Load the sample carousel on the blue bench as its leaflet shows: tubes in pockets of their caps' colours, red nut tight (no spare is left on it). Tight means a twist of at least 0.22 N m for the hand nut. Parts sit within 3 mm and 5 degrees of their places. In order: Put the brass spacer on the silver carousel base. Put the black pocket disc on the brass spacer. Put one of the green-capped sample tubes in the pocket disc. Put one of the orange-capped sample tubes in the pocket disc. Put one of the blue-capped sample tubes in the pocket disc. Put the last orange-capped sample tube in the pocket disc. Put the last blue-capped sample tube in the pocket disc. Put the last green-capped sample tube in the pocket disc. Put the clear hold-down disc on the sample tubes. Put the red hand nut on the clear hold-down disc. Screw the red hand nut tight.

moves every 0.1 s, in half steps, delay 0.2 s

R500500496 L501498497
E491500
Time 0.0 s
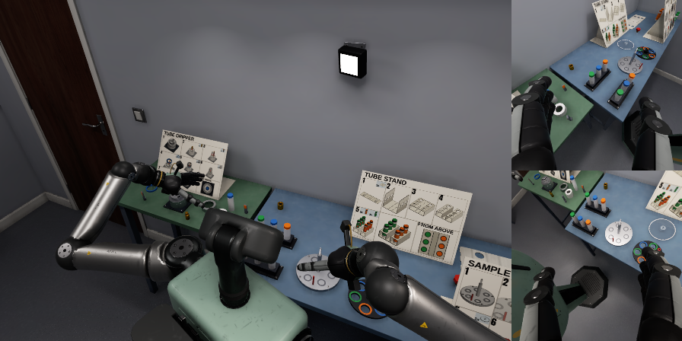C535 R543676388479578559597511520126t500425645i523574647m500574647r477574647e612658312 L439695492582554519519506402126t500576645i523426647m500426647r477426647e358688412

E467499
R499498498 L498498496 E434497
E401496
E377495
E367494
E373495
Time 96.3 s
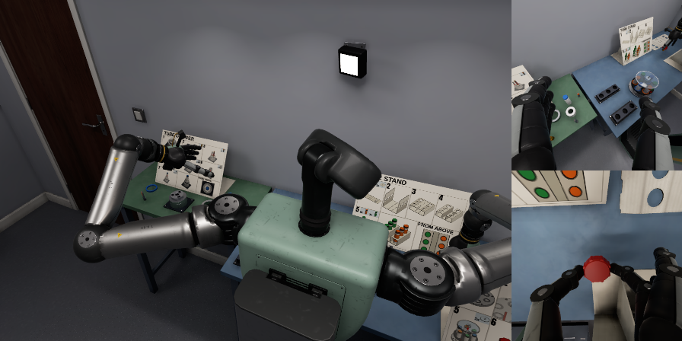C535 R670749443501600500594500466035t500473645i523586641m500526647r477590639e668644376 L446662492572554543548506412126t500576645i523426647m500426647r477426647e392655392

R391480510500462500500r500496502
R392480508500462500500
R389478509499462502500t500505499r500498501
R388480511499460502500
R388480511499460502500
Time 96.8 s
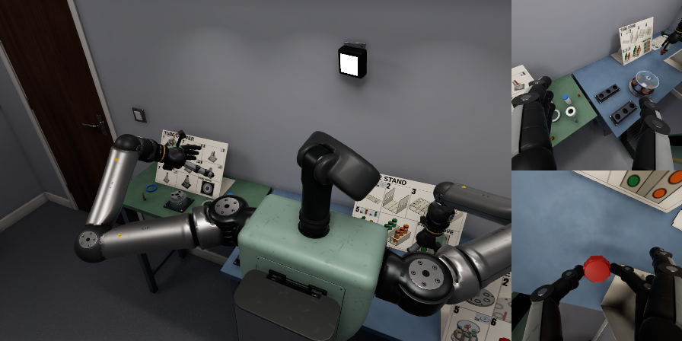C535 R640743446501600500600499502035t500473645i523583643m500526647r477585642e665639384 L446662493572554543548506412126t500576645i523426647m500426647r477426647e392656392

R391480510500462500500
R391480510500462500500
R391480510499462502500e455476569
R389480509499462502500
R390480507500462500500
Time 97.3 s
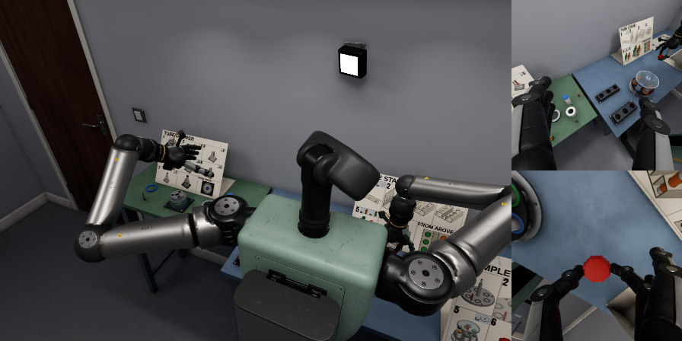C535 R611738449501600500592499538035t500473645i523583643m500526647r477583643e656636401 L446662493572554543547506412126t500576645i523426647m500426647r477426647e392656392

R390480507500462500500
R392478508502462501500
R392480508501462503500
R397480508499462502500
R404482508500464500500
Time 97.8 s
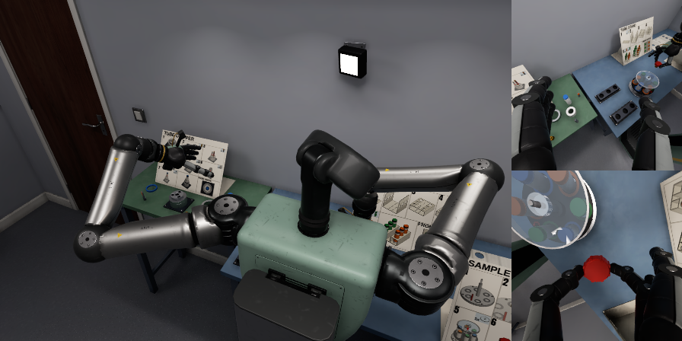C535 R581733452501600500573499569035t500473645i523583643m500526647r477583643e639630420 L446662493572554543548506412126t500576645i523426647m500426647r477426647e392656392

R424484505500472500500
R447488500499482502500 L502498497
R475494500502492501500
R495498497502498501500
hold
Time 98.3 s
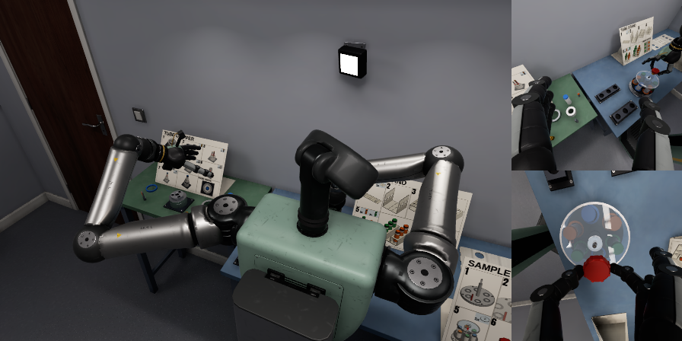C535 R558729454501600499550500586035t500473645i523583643m500526647r477583643e621628431 L445662493572554543548506412126t500576645i523426647m500426647r477426647e392656392

hold
R490502506
R479506513
R482514511
R490518506
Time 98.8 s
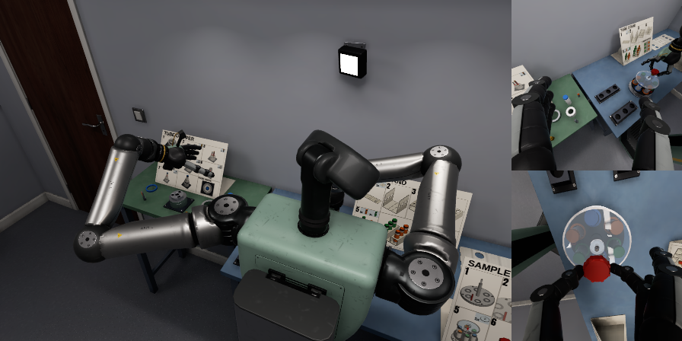C535 R556729455500600500550500587035t500473645i523583643m500526647r477583643e620628432 L446662493572554543547506412126t500576645i523426647m500426647r477426647e392656392

R497520501
R502518497
R502510497
hold
hold
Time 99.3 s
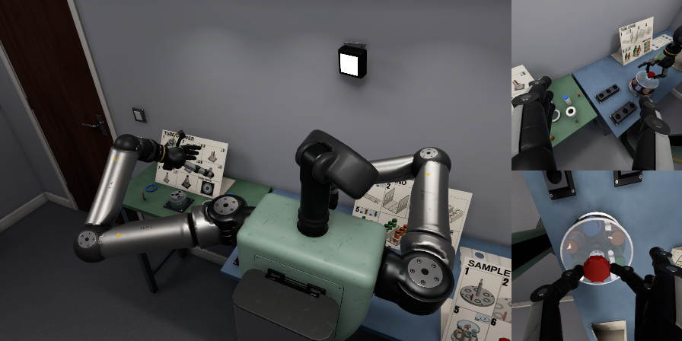C535 R553734457500600500550500587035t500473645i523583643m500526647r477583643e617631434 L446662493572554543547506412126t500576645i523426647m500426647r477426647e392656392

hold
R501502498500518500500t500507499m500489497
R502502497500542500500t500508498i500498501m500486496r500498501
R502500497501574503500t500509498i500496502r500497502e502510501
R501500498501600503500r500496502e496494500
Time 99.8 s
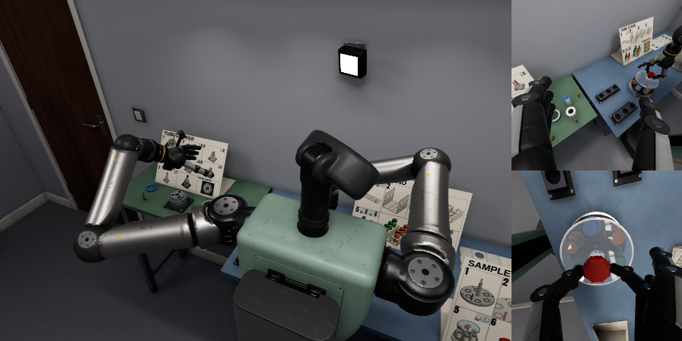C535 R553734457500600500554500584035t500473645i523583643m500526646r477583643e617632434 L446662493572554543547506412126t500576645i523426647m500426647r477426647e392656392

R501502498500612500500i500497501
R501500498500616500500i500498501e496506503
R501500498499614502500r500499500e496496500
R501500498501616503500
R501500498500614500500e495494502
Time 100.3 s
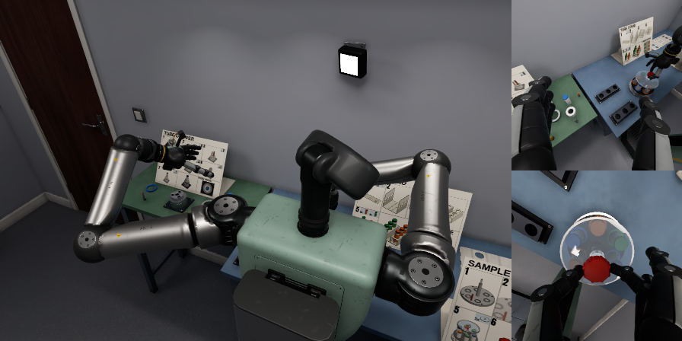C535 R553734457500600500599500513035t500473645i523578645m500525646r477579645e617633435 L446662493572554543548506412126t500576645i523426647m500426647r477426647e392656392

R502500497500612500500e492494502
R502500497500612500500
R502500497501614503500e500500500
R504500497501612503500
R504500497500612500500e496502503
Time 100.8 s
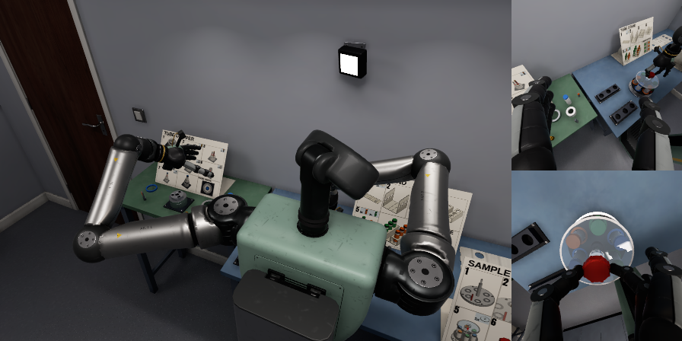C535 R553734457500600500559500419035t500473645i523578645m500525646r477578645e617633435 L445662493572554543548506412126t500576645i523426647m500426647r477426647e392656392

R502500497499614502500e493494501
R502500497499614502500
R504500497499612502500e497504501
R504500497500612500500e495496502
R502500497500614500500e496502503
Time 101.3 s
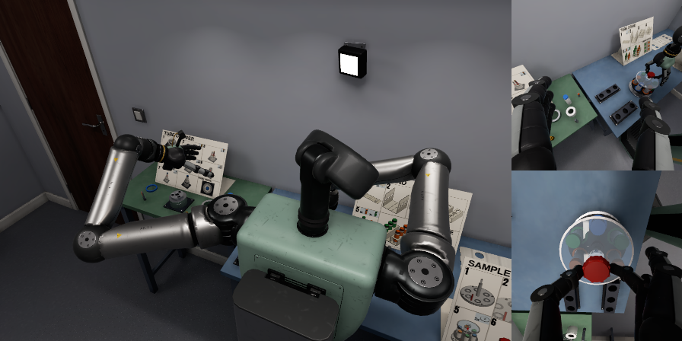C535 R553734457500600500459500409035t500473645i523578645m500525646r477578645e617633434 L445662493572554543548506412126t500576645i523426647m500426647r477426647e392656392

R502500497500614500500e495496502
R502500497499612502500e497496501
R502500497499614502500
R502500497501614503500e497500501
R502500497502612501500
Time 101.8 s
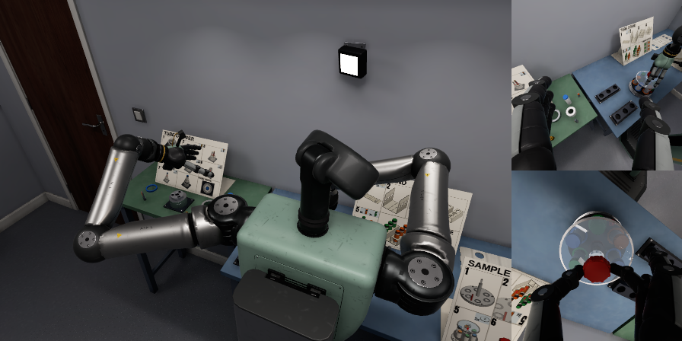C535 R553734457500600500400500491035t500473645i523578645m500526646r477578645e617632434 L446662493572554543547506412126t500576645i523426647m500426647r477426647e392656392

R500500496500612500500e495498502
R500500496499614502500e496494500
R502500497499612502500
R502500497501606503500e503516502
R502500497502566501500
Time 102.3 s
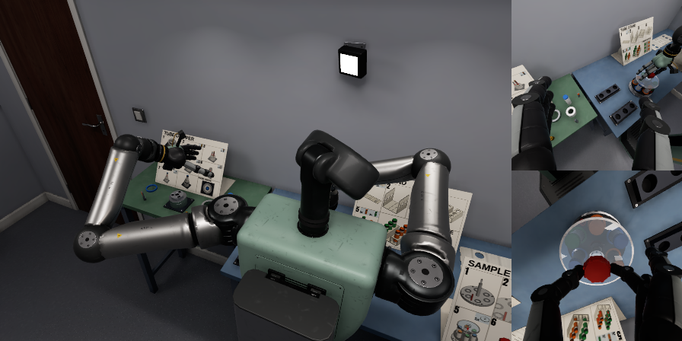C535 R553734457500600500443500582035t500473645i523578645m500526646r477578645e617632434 L446662493572554543547506412126t500576645i523426647m500426647r477426647e392656392

hold
hold
R499498497500500500500
hold
R501500498t500506498m500489497
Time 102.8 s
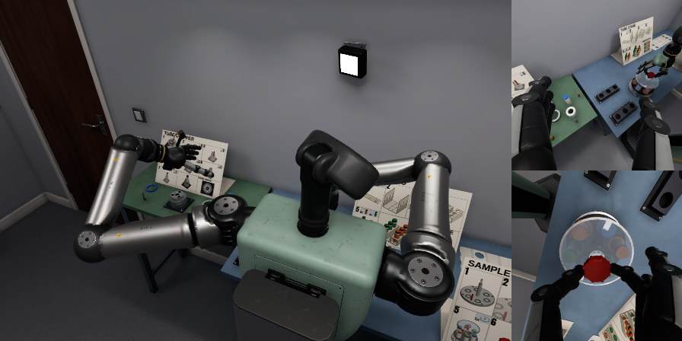C535 R553734457500600500490500599035t500473645i523578645m500526646r477578645e618634435 L446662493572554543547506412126t500576645i523426647m500426647r477426647e392656392

R501500498500498500500t500502499m500496499
R502500497500494500500t500499500m500501500
R500500496500484500500
R501498498500468500500t500499500m500501500
R501498498500434500500t500499500
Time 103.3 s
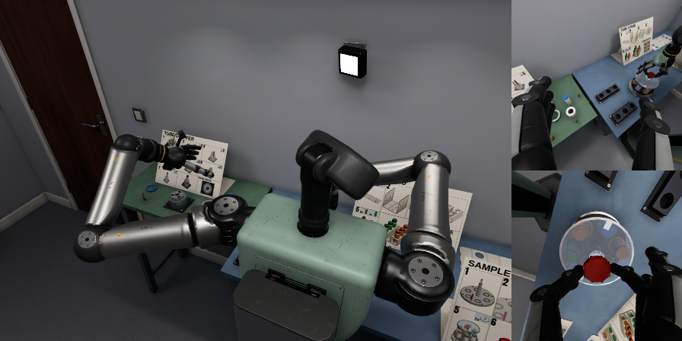C535 R553734457500600500488500599037t500472645i523578645m500527646r477578645e617634435 L446662493572554543547506412126t500576645i523426647m500426647r477426647e392656392

R501498498500400500500t500497500m500503500
R502498497501384498500t500497500m500502500e485472498
R499498497501382498500i500504498r500505498
R499500497501382498500i500514492r500513493e483470497
R501500498500384500500i500516491r500514492
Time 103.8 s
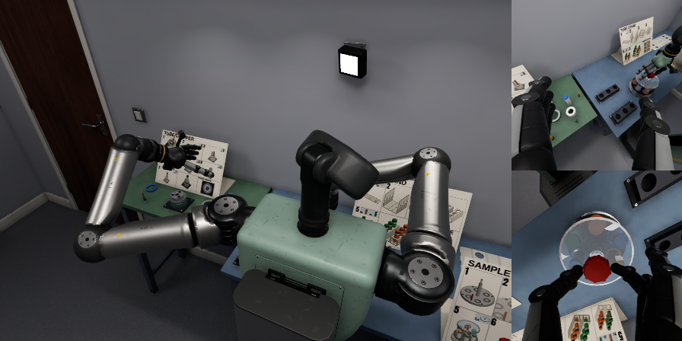C535 R553734457500600500428500569042t500470645i523578645m500529647r477578645e616630434 L446662493572554543547506412126t500576645i523426647m500426647r477426647e392656392

R502498497500382500500i500516490r500513491
R502498497501384498500i500512491r500512491e481470496
R501498498501382498500r500509493
R501498498501382498500i500504497r500507495e478468494
R499498497500384500500
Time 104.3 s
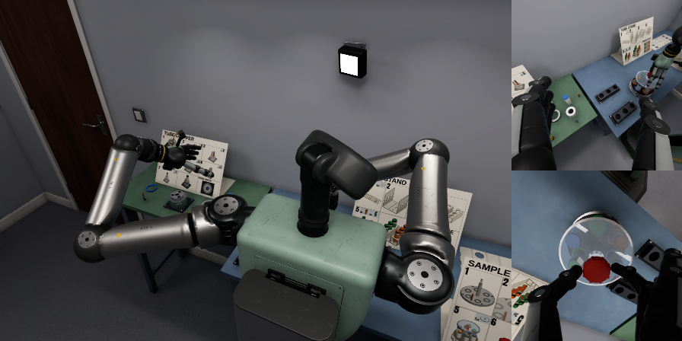C535 R553734457500600500406500467043t500469645i523598633m500529647r477595635e612622433 L446662493572554543547506412126t500576645i523426647m500426647r477426647e392656392

R499498497500382500500
R501498498501384498500i500502498e474470492
R501498498501384498500
R499498497500382500500
R500498496500384500500e472472493
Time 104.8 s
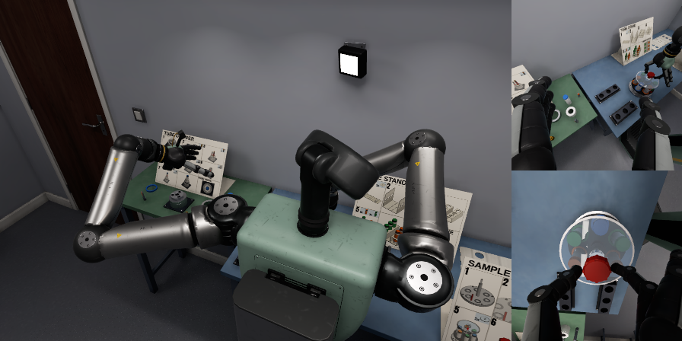C535 R553734457500600500487500401043t500469645i523602630m500529647r477603629e606614431 L446662493572554543547506412126t500576645i523426647m500426647r477426647e392656392

R502498497501384498500
R501498498501384498500
R501500498500382500500
R501498498500382500500e489492496
R500498496501384498500e498500499
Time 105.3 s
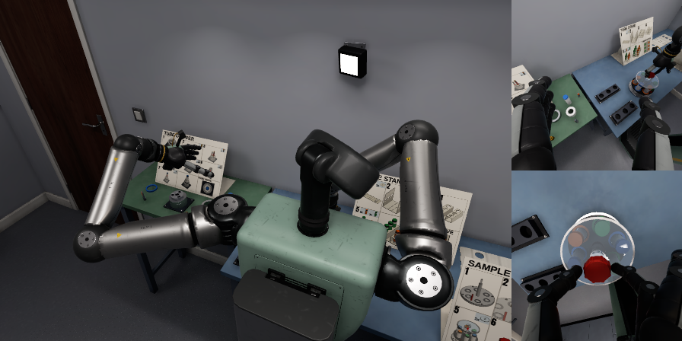C535 R553734457500600500582499443043t500469645i523602629m500529647r477602629e599607429 L446662493572554543547506412126t500576645i523426647m500426647r477426647e392656392

R502498497501384498500e500502500
R501498498500384500500e497500501
R501498498500382500500e496498500
R501498498501382498500
R501500498501390498500
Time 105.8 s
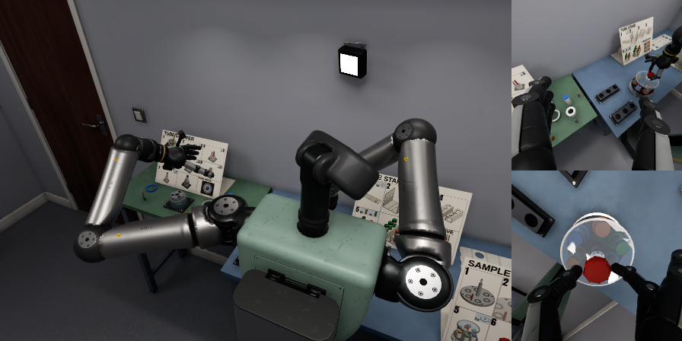C535 R553734457500600500588500547043t500469645i523602629m500529647r477602629e597606428 L446662493572554543547506412126t500576645i523426647m500426647r477426647e392656392

R499500497500434500500
R500498496500476500500
R502498497502496501500
hold
hold
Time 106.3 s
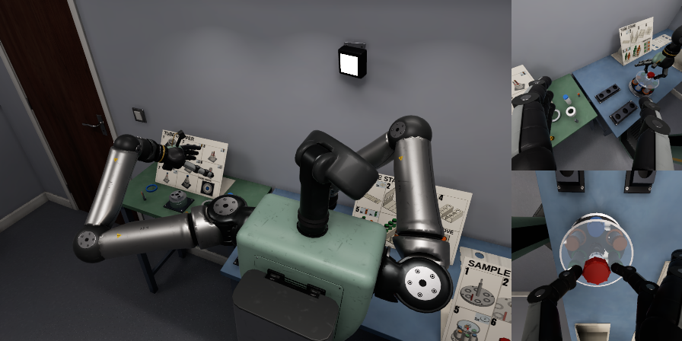C535 R553734457500600500533500594043t500469645i523602629m500529647r477602629e594603427 L445662493572554543548506412126t500576645i523426647m500426647r477426647e392656392

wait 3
R500500496
hold
hold
R502498497
hold
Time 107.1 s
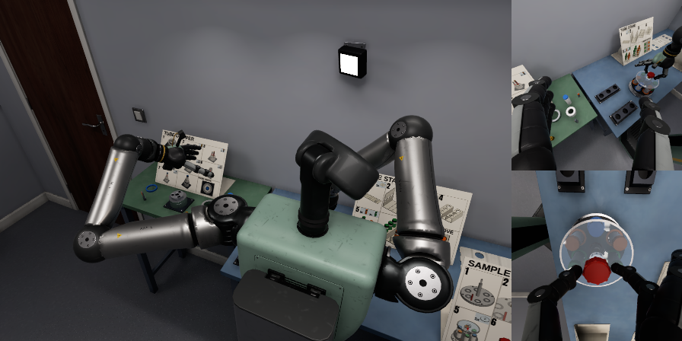C535 R553734457500600500533500594043t500469645i523602629m500529647r477602629e594603427 L446662493572554543547506412126t500576645i523426647m500426647r477426647e392656392

Rt500503500m500497500
R502498497500502500500t500505500m500495500
R502498497500506500500
R499498497500508500500t500505500m500495500
R499500497500512500500t500502500m500495499
R502500497500518500500t500507498i500496504m500488496r500498502
R502498497500542500500t500511496i500494505m500481493r500494505
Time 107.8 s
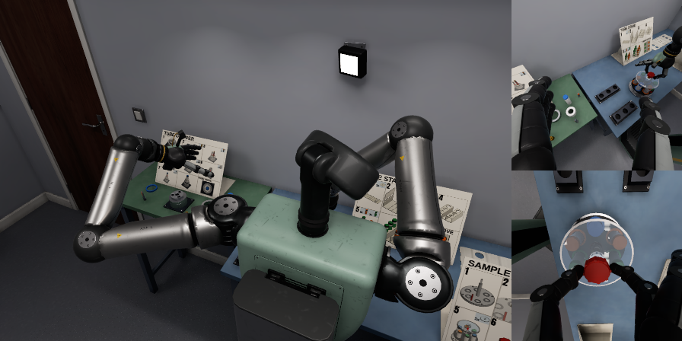C535 R553734457500600500537500593036t500472645i523602629m500527647r477602629e594603427 L446662493572554543547506412126t500576645i523426647m500426647r477426647e392656392

R502498497499580502500t500512496i500494505m500480493r500492506e540534515
R502498497499606502500t500513496i500494505m500480493r500493505
R502498497499612502500i500494505r500494505
R500498496500612500500i500493505m500480494r500493504
R500498496500614500500r500493504
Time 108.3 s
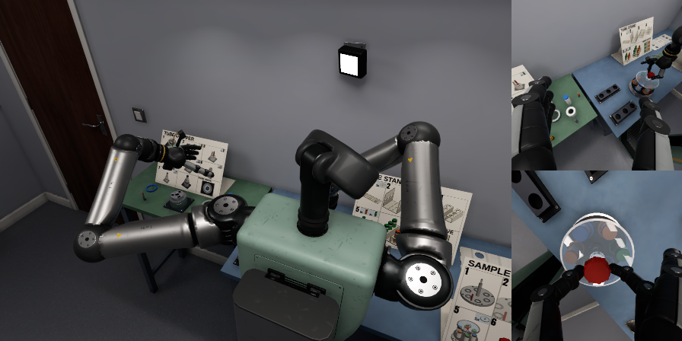C535 R553734457500600500586500552034t500474644i523596635m500525646r477594636e601609430 L446662493572554543547506412126t500576645i523426647m500426647r477426647e392656392

R500498496502612501500r500493504
R501498494501612503500i500496502r500493504
R501498494499614502500i500495503r500493504e519526506
R500498496499612502500
R500498496499612502500i500495503r500496502
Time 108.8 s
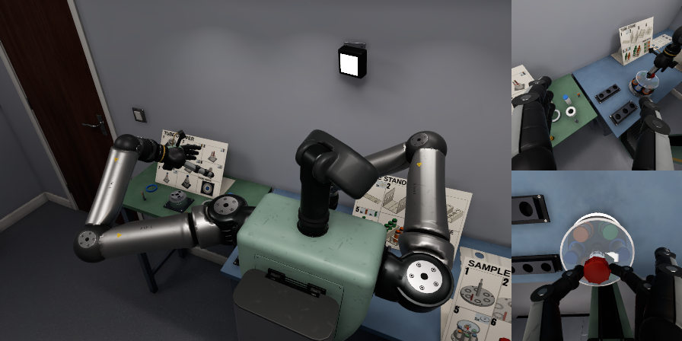C535 R553734457500600500587500450034t500473645i523587641m500525646r477583642e609617432 L446662493572554543547506412126t500576645i523426647m500426647r477426647e392656392

R500498496501614503500e513526505
R499500497502614501500e504514505
R499498497500614500500
R499498497499612502500e510518503
R499500497501614503500
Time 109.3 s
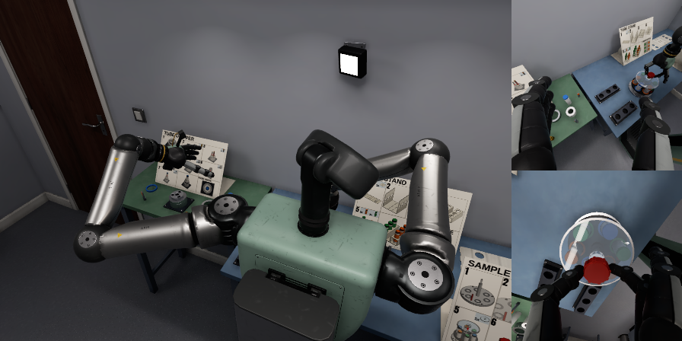C535 R554734457500600500500500400034t500473645i523582644m500525646r477579645e613623433 L446662493572554543547506412126t500576645i523426647m500426647r477426647e392656392

R501498498502614501500
R501498498500614500500
R501500498500614500500e509526505
R501500498500612500500
R503500499502614501500e503510502
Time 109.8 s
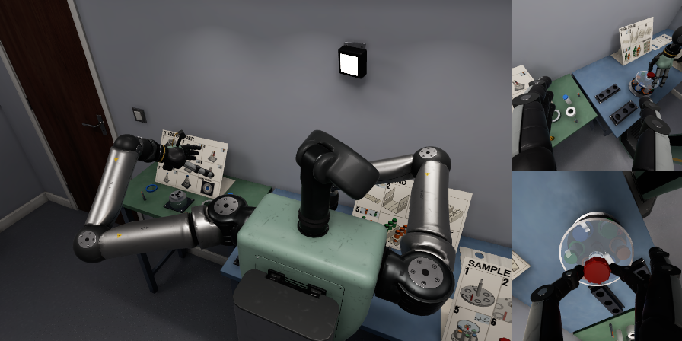C535 R553734457500600500412500452034t500473645i523582644m500525646r477579645e616630434 L446662493572554543547506412126t500576645i523426647m500426647r477426647e392656392

R503500499502616501500e500498500
R503500499500612500500e496490500
R503500499499612502500
R504500500500614500500e502502501
R505500498500614500500e496490500
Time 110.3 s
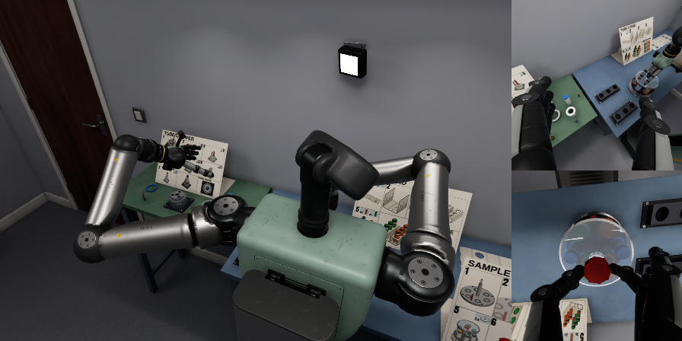C535 R553735457500600500415500552034t500474644i523582644m500525646r477579645e617632435 L446662493572554543548506412126t500576645i523426647m500426647r477426647e392656392

R505500498500588500500
R505498498500544500500
hold
hold
hold
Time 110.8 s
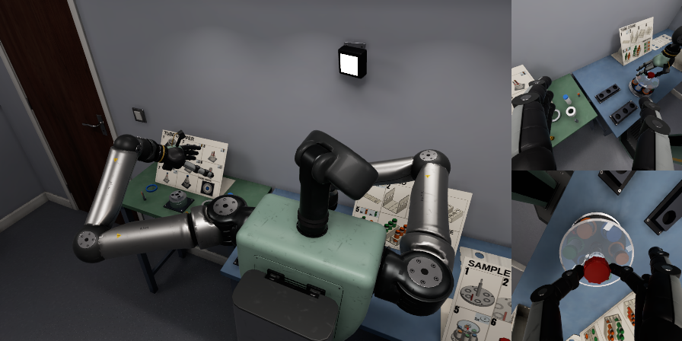C535 R553735457500600500471500596034t500474644i523582644m500525646r477579645e617633435 L445662493572554543548506412126t500576645i523426647m500426647r477426647e392656392

Rt500506498m500490497
R506500497501494498500t500499500m500499500
R506500497501482498500m500501500
R505500498500466500500
R504498497500434500500t500499500m500501500e489480499
R500498496501402498500
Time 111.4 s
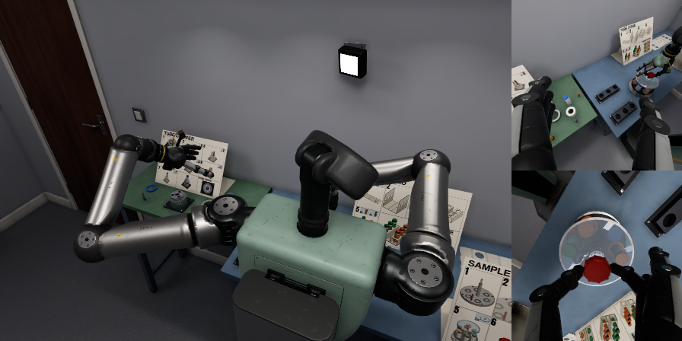C535 R553735457500600500463500593037t500472645i523582644m500527647r477579645e617633435 L446662493572554543547506412126t500576645i523426647m500426647r477426647e392656392

R498498495501388498500t500497500m500502500
R498498495500388500500t500498500e486474497
R502498497500388500500
R503498499501386498500t500499500i500505497r500506497
R501498498501386498500t500499500i500511493r500514492e479472497
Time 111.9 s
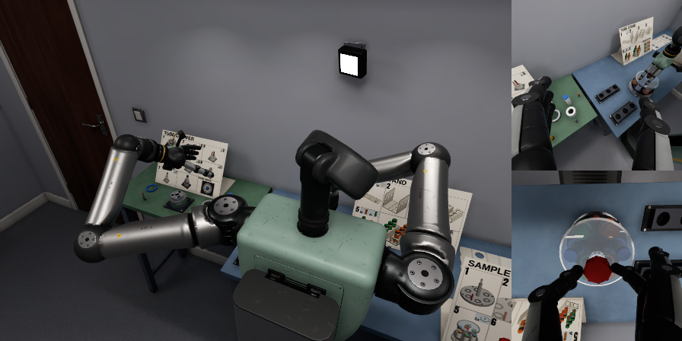C535 R553735457500600500403500526041t500470645i523582644m500529647r477579645e615627434 L446662493572554543548506412126t500576645i523426647m500426647r477426647e392656392

R499498497500386500500i500511493r500514492
R501498498501388498500i500511492r500513491
R502500497501386498500t500499500i500510492r500510492e477472496
R500498496500388500500i500508493r500508493
R502498497500388500500i500506495r500506495
